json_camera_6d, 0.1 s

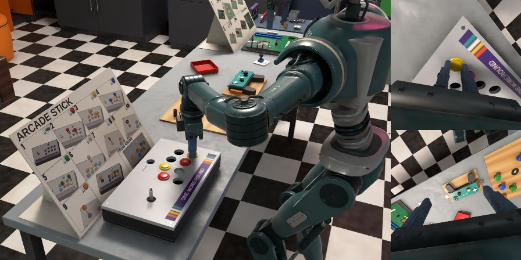R 303 -400 1571, -1 85 53, -59 42 -69, 110. L -9 61 1243, -1 85 52, 11 52 -85, 23. Base. Camera 1629, 1 -85 -53
{"right": {"position": [0.303, -0.400, 1.571], "rotation": [0.811, 0.318, -0.491, -0.585, 0.421, -0.693], "gripper": 0.110}, "left": {"position": [-0.009, 0.061, 1.243], "rotation": [0.994, -0.045, 0.097, 0.106, 0.519, -0.848], "gripper": 0.023}, "base": [0.000, 0.000, 0.000]}

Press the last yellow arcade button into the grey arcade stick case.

{"right": {"position": [0.303, -0.401, 1.571], "rotation": [0.811, 0.317, -0.492, -0.585, 0.421, -0.693], "gripper": 0.110}, "left": {"position": [-0.009, 0.061, 1.244], "rotation": [0.994, -0.045, 0.095, 0.105, 0.523, -0.846], "gripper": 0.000}, "base": [0.000, 0.000, 0.000]}
